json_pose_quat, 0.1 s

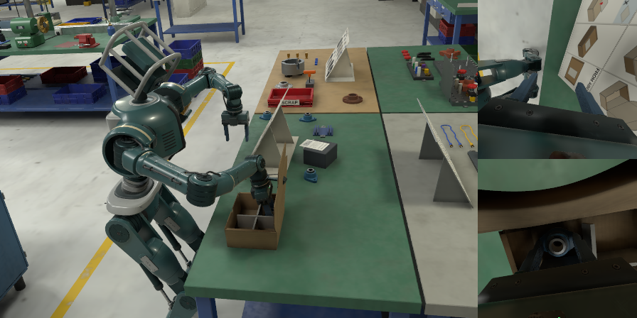R 489 -86 33, 24 0 -97, 3 -100 1, 57. L 302 281 160, 0 0 -100, 100 -2 0, 75. Base. Camera 702 -1466 986, -20 87 -46, 98 18 -8
{"right": {"position": [0.489, -0.086, 0.033], "rotation": [0.003, 0.992, 0.017, 0.121], "gripper": 0.057}, "left": {"position": [0.302, 0.281, 0.160], "rotation": [0.000, 0.715, 0.699, 0.000], "gripper": 0.075}, "base": [0.000, 0.000, 0.000]}

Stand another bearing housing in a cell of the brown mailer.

{"right": {"position": [0.488, -0.086, 0.044], "rotation": [0.004, 0.993, 0.018, 0.121]}}
